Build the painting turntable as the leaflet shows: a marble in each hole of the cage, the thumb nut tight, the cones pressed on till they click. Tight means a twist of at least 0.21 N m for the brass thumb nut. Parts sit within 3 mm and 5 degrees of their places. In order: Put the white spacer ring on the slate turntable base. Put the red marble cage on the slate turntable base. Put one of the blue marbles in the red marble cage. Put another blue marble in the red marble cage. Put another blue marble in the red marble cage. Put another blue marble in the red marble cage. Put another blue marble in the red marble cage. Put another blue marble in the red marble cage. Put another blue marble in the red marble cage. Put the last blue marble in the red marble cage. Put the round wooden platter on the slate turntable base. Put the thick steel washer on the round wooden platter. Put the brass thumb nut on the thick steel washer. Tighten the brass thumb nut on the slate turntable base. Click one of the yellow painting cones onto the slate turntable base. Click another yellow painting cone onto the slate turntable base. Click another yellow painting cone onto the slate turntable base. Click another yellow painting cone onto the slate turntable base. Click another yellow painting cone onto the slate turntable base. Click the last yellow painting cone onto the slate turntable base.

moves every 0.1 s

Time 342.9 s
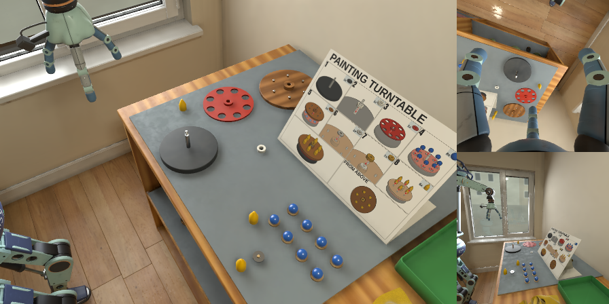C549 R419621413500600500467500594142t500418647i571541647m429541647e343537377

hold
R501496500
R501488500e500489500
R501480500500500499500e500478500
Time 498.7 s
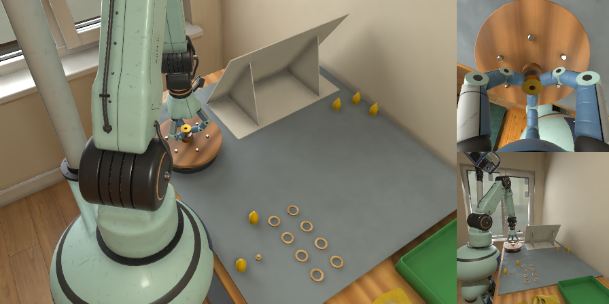C549 R465687430500600500551500414025t500479631i518510631m483509631e465543399

R500496501
R500499501t500506497i492495496m506496496
R501502501
R501504501
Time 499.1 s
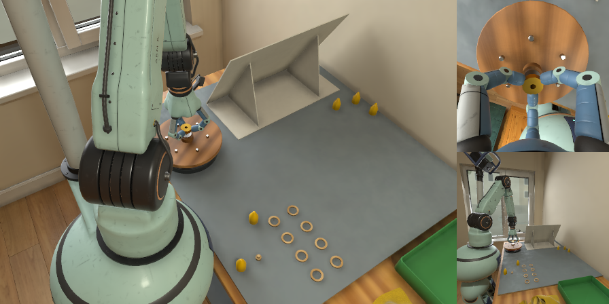C549 R465687431500600500551500414025t500479631i518510632m483510631e465543399

R500506500t500506497
R500506500
hold
R500501500
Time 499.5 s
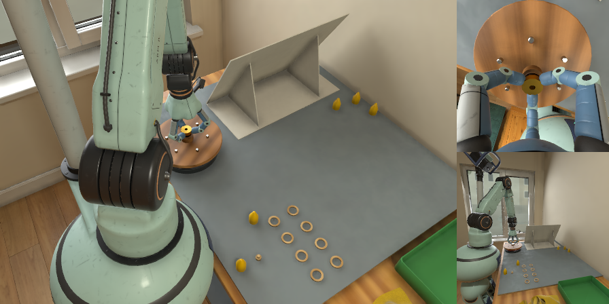C549 R465689431500600500551500414025t500479631i518509631m482509631e465544400

Rt500507497i492494496m509495495
Rt500508496i490494495m510494494
Rt500506497i492495496m508495495
R500501500500499500500t500502499i497498499m503498499
R500501500500498500500t500499500i501500500m499501500
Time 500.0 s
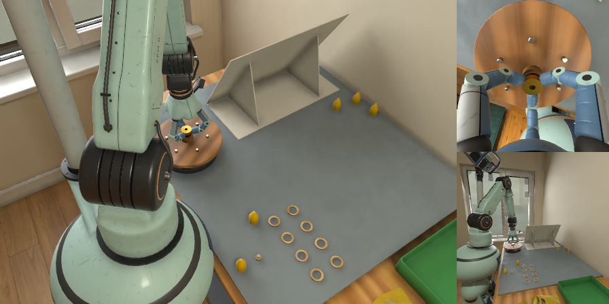C549 R465689431500600500551500414025t500479632i518509631m482509631e465544400

Rt500497500i503502500m497502500
Rt500495500i504502500m496503500
Rt500493501i506504500m494504500
R500500500500496500500t500496501i505503501m496503501
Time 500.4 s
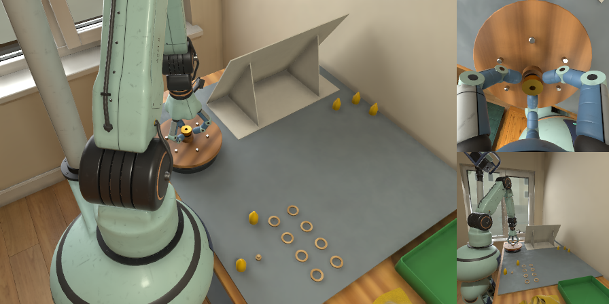C549 R465689431500600500553500415038t500472632i523513632m477513631e465545401

R500500500500477500500i503502501
R500500500500457500500m499501501
R500500500500448500500
R500500499500446500500
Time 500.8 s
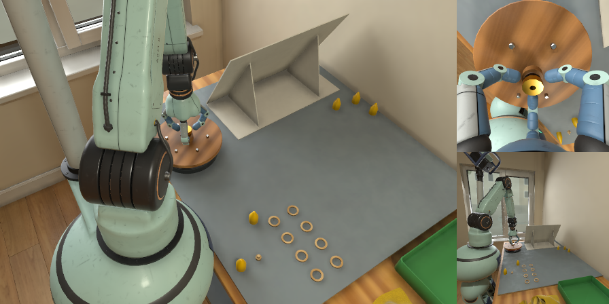C549 R465689431500600500593500463041t500471633i525514632m476514632e465545401

R500500499500445500500
R500500500500447500500
R500500501500447500500
R500500501500446500500
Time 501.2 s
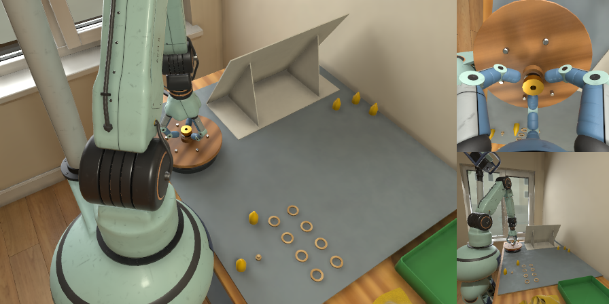C549 R465689431500600500594500534041t500471633i525514632m476514632e465545401

R500500500500446500500
R500500500500445500500
R500500500500446500500
R500500500500447500500
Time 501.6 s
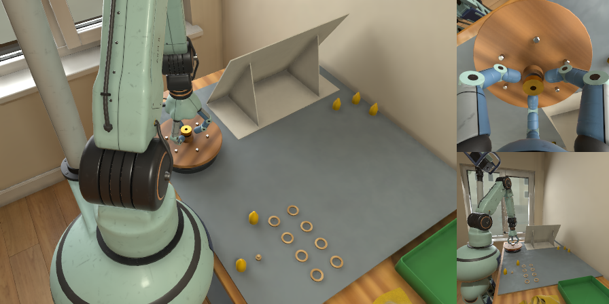C549 R465689431500600500540500592041t500471633i525514632m476514632e465545401

R500500499500446500500
R500500500500447500500
R500500500500446500500
R500500500500446500500
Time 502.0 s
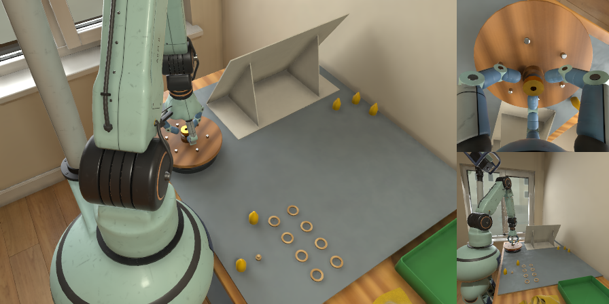C549 R465689431500600500451500587041t500471633i525514632m476514632e465545401

R500500500500446500500
R500500500500447500500
R501500500500446500500
R501500500500445500500
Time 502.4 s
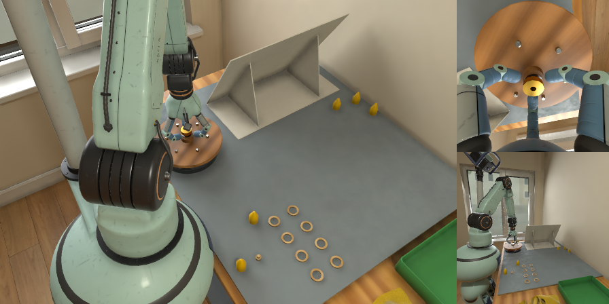C549 R465689431499600500403499524041t500471633i525514632m476514632e465545401

R500500500500446500500
R499500500500446500500
R499500500501446500500
R500500500501446500500
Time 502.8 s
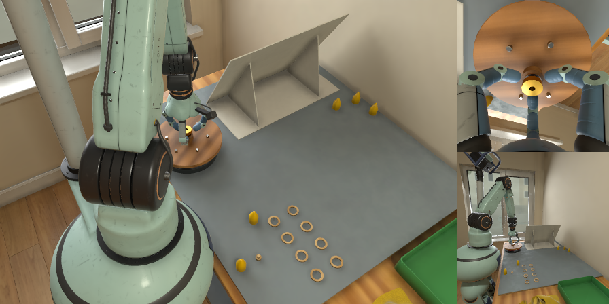C549 R465689431499600500416500446041t500471633i525514632m476514632e465545401

R501500500500446499500
R500500500500445499500
R499500500500445500500
R499500500500450499500
